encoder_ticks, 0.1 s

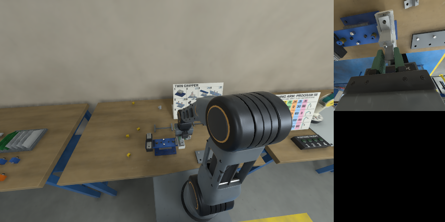R joints 0 5 138 0 37 2, 354 1 173, 0 0 -100, -5 -100 0, 23. Torso joints 584. Base. Head -10 46. Camera 19 152 763, 68 -12 -72, -17 -98 0
2047,2101,3621,2051,2469,2076,23,584,0,0,2048,1934,2572

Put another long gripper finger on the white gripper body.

2047,2102,3623,2051,2464,2076,43,584,0,0,2048,1936,2572
